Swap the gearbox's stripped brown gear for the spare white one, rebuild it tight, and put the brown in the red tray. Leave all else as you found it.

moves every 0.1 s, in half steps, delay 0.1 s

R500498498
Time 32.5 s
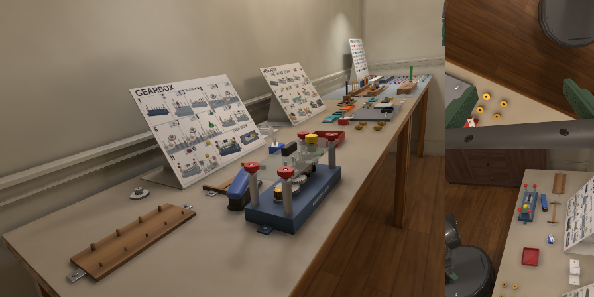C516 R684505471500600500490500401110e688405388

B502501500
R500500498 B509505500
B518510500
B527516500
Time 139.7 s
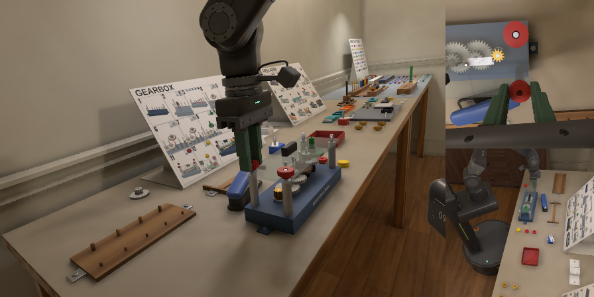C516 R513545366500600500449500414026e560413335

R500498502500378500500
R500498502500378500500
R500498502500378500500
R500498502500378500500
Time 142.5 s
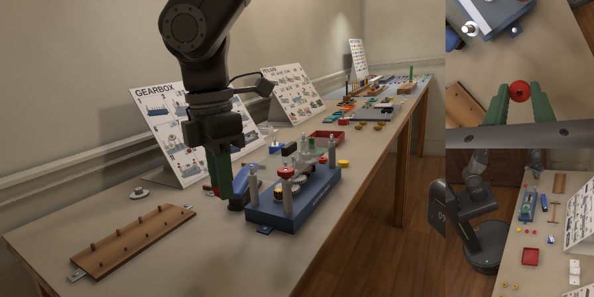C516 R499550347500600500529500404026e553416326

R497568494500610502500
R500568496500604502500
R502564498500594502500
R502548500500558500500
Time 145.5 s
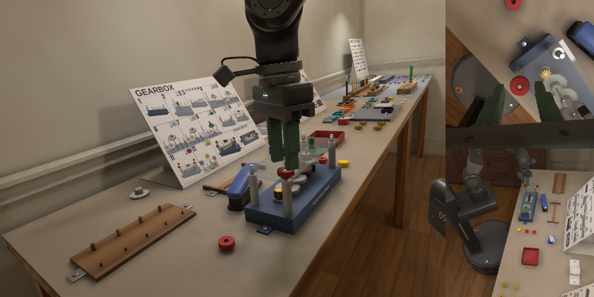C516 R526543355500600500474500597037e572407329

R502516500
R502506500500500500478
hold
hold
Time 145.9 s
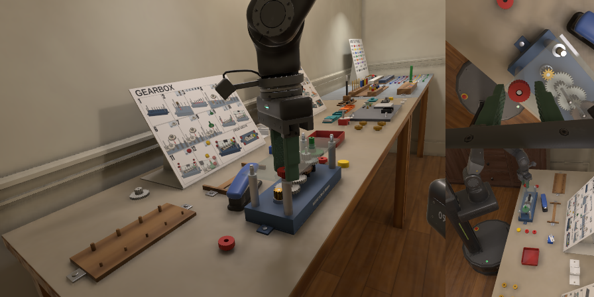C516 R526546356500600500479500598037e568409330

hold
hold
hold
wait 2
R500500500500450500500
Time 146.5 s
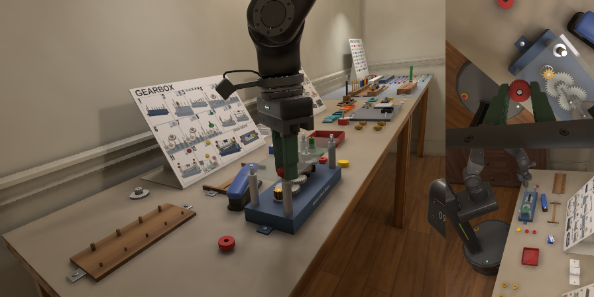C516 R526546355500600500479500598026e568409330

R500498500500400500500
R500498500500382500500
R502498500500380500500
R502498500500380500500
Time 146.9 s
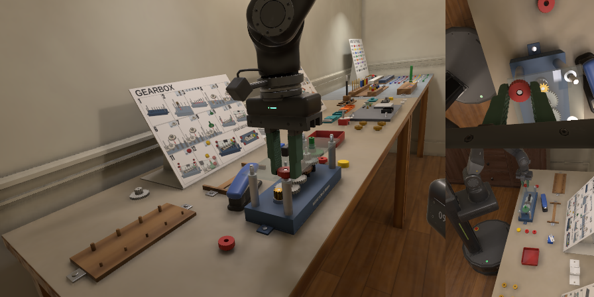C516 R526546356500600500422500562026e568409330

R502498500500380500500
R502498500500380500500
R502498500500380500500
R504498500500380500500
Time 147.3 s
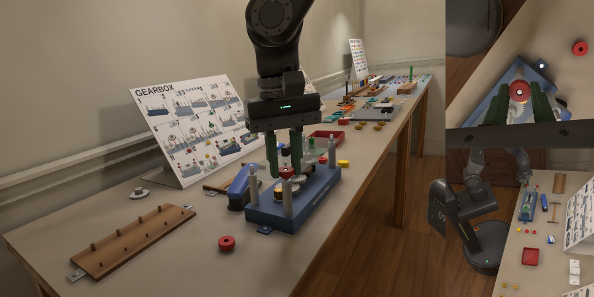C516 R526546356500600500402500478026e568409330

R504498500500380500500
R504498500500380500500
R504498500500380500500
R504498500500380500500
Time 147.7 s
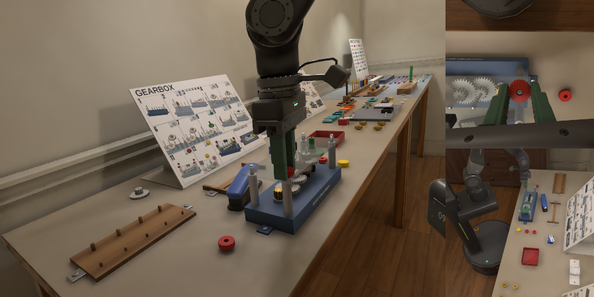C516 R526546355500600500455500411026e568409330

R504498500500380500500
R504498500500380500500
R504498502500380500500
R504498502500380500500
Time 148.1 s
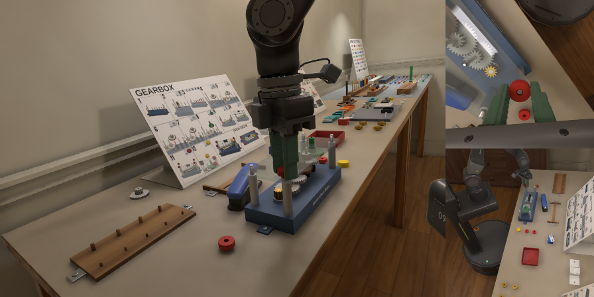C516 R526546355500600500541500409026e568409329

R504498502500380500500
R504498502502380500500
R504498502502380500500
R504498504502380500500
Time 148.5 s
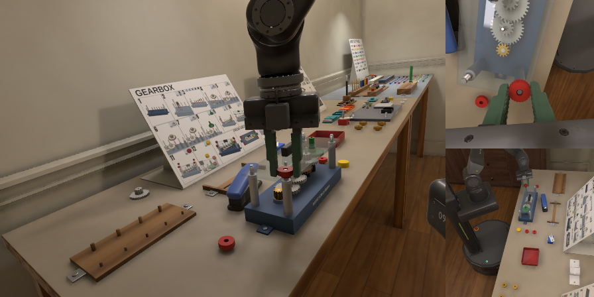C516 R526546355500600500597500475026e568409330

R502498504500380500500
R502498504500380500500
R502498504502388500514
R502498502502424500510
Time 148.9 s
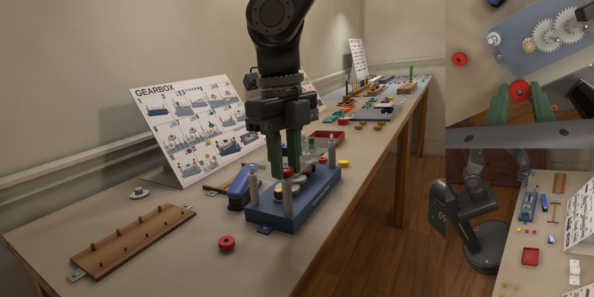C516 R526546355500600500581500559026e568409330

R502498502502464500500
R502498502500488500500
hold
R500500500
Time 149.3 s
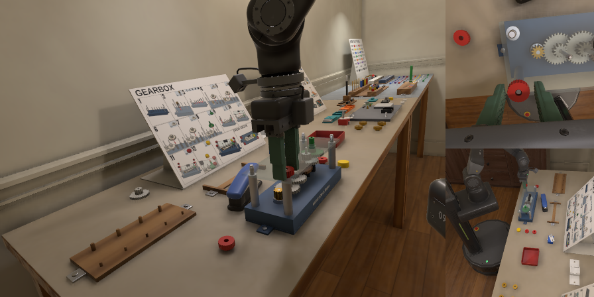C516 R526546356500600500563500578036e568409330

hold
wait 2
R502498500502550500500
R502498500502598500500
R502500500500618500500
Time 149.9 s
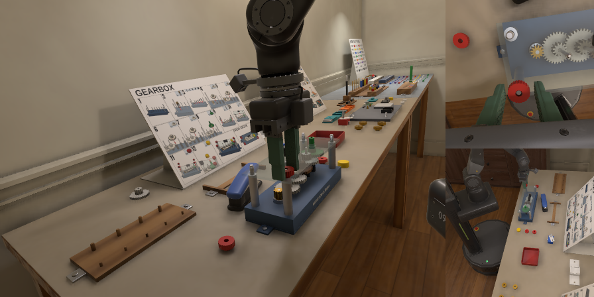C516 R526546356500600500573500568036e568409330

R500500500500620502500
R500500500500620500500
R502498498500620500500
R502498500500620500500
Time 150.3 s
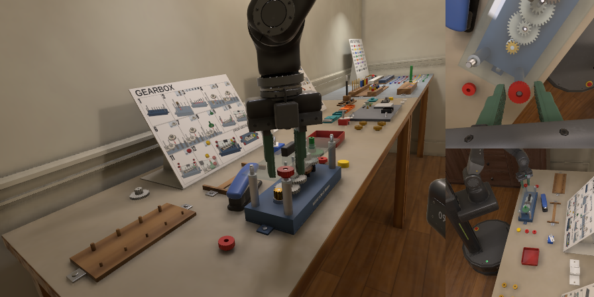C516 R526546356500600500599500487036e568409330

R502500500500620500500
R500500500500620500500
R500500500500620500500
R502498498500620500500
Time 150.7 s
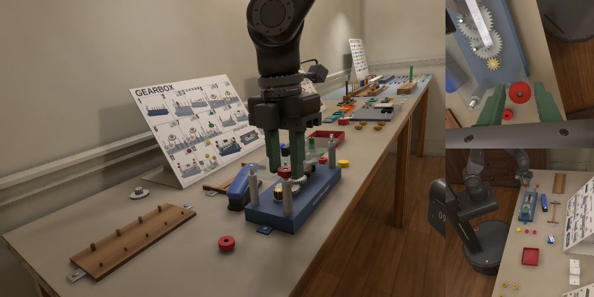C516 R526546356500600500552500415036e568409330

R502498498500620500500
R502500500500620500500
R502500500500620500500
R502500500500620500500
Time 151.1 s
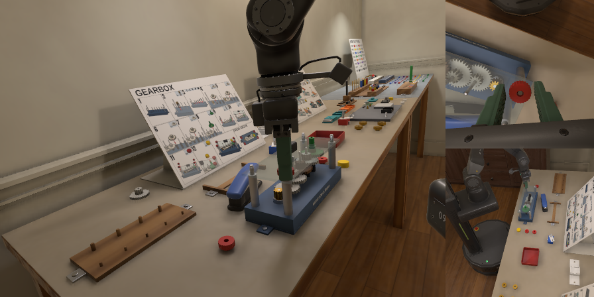C516 R526546356500600500467500406036e568409330

R502498500500620500500
R500498500500620500500
R500498500500618502500
R502500498500618500500
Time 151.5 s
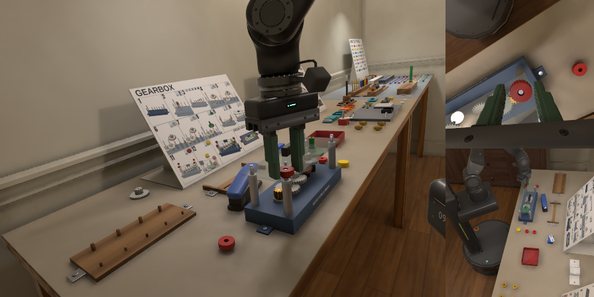C516 R526546356500600500406500467036e568409330

R502500498500620500500
R500500500500620500500
R502498500500620500500
R502498500500620500500
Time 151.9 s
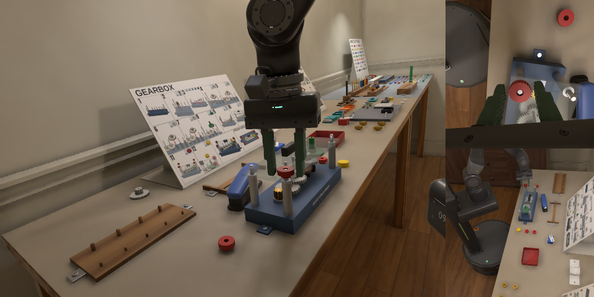C516 R526546356500600500415500552036e568409330

R502500500502612500480
R500500500502576500500
R500500498500536500500
R500498500500512502500
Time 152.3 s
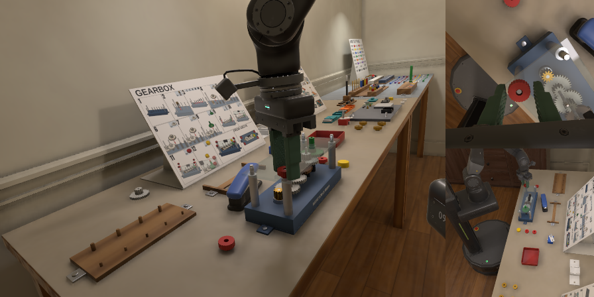C516 R526546355501600500474500596027e568409330

hold
hold
hold
hold
R500498500500450500500
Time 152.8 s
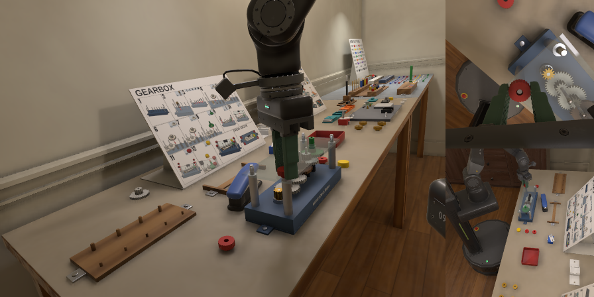C516 R526546355500600500479500598026e568409330

R500498500500402500500
R500498500500382500500
R500498500500380500500
R502498500500380500500
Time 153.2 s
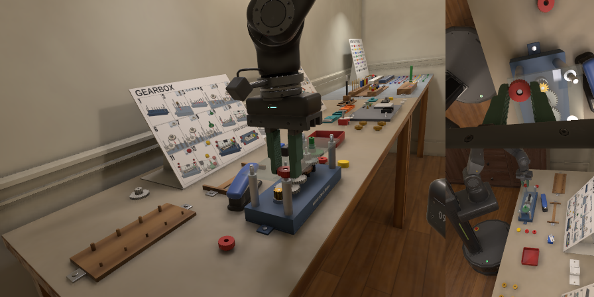C516 R526546356500600500422500563026e568409330

R502498498500380500500
R502498498500380500500
R502498498500380500500
R504498498500380500500
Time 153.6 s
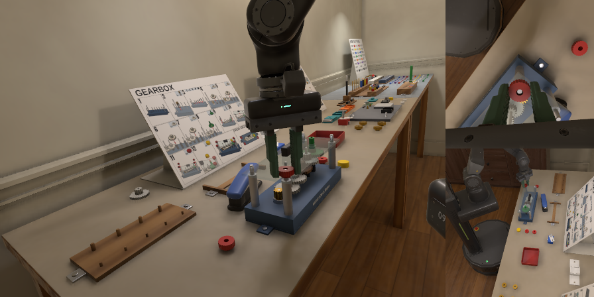C516 R526546356500600500402500479026e568409330

R504498498500380500500
R504498498500380498500
R504498500500380498500
R506498499500380498500
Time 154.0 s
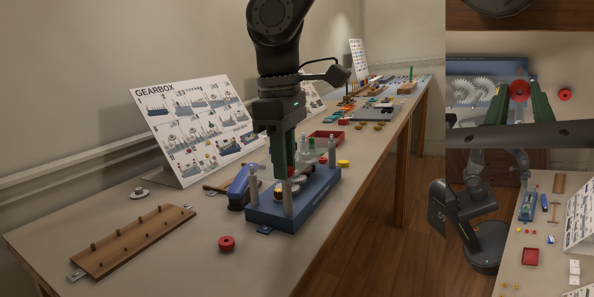C516 R526546356499600500455500411026e568409330

R506498499500380500500
R506498499500380500500
R506498501502380498500
R506498501502380498500
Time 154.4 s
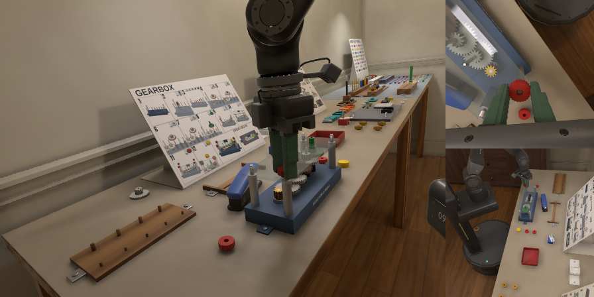C516 R526546355499600500541500409026e568409330

R504498502502380500500
R504498502500380500500
R504498504500380500500
R504498504502380500500
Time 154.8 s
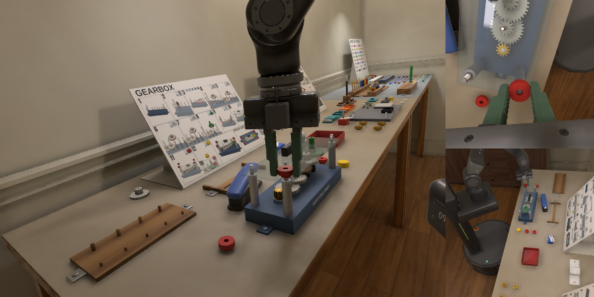C516 R526546355500600500597500475026e568409329

R502498504502380500500
R502498504502380500500
R502498504502388500515
R502498504500424500510
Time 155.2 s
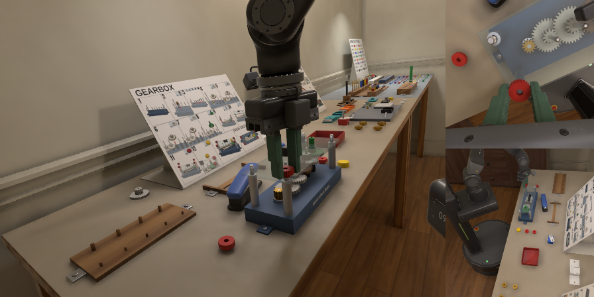C516 R526546355500600500581500559026e568409329

R500498504502464500500
R500498502502488500500
hold
hold
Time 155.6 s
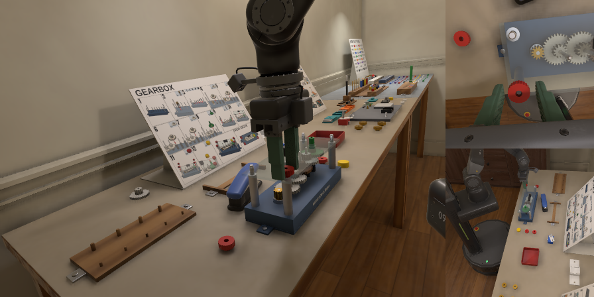C516 R526545356500600500563500578036e569409330

R502500500
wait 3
R502498500500548500500
R502498500500598500500
R502500500500618502500
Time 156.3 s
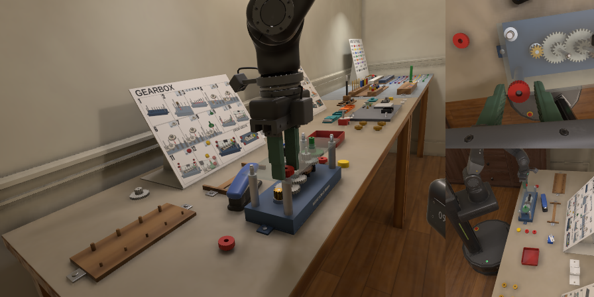C516 R526545356500600500573500569036e569409329

R502500500500620502500
R500498500500620500500
R500498498500620500500
R500500498500620500500
